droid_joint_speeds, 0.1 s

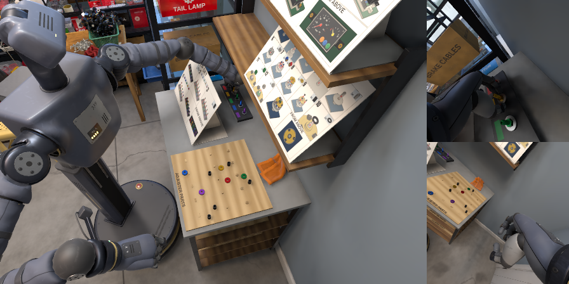R joints 36 77 -19 123 92 -73 -1, 441 -300 352, 0 0 -100, 76 64 0, 11, tips 17 28 107, 17 66 108, 6 43 74, -10 40 66, -21 39 60. L joints 58 61 -94 49 62 -75 126, 415 695 39, -1 4 -100, 57 -82 -4, 24, tips 15 -27 124, 24 -66 125, 6 -66 125, -10 -40 65, -22 -39 59. Torso joints 790. Base. Camera 662 -400 1082, -19 55 -81, 95 31 -1

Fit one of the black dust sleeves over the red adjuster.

[0.00, 0.00, 0.00, 0.00, 0.00, 0.00, 0.00, 0.88, 0.000, 0.000, 0.000, 0.000, 0.000, 0.000, 0.000, 0.000, 0.000, 0.000, 0.000, 0.000, 0.000, 0.000, 0.000, 0.01, 0.01, 0.00, 0.02, -0.01, -0.02, 0.00, 0.73, 0.000, 0.020, 0.000, -0.001, -0.012, -0.001, 0.010, -0.021, 0.000, 0.000, 0.000, 0.000, 0.000, 0.000, 0.000, 0.000, 0.000, 0.000, 0.00]
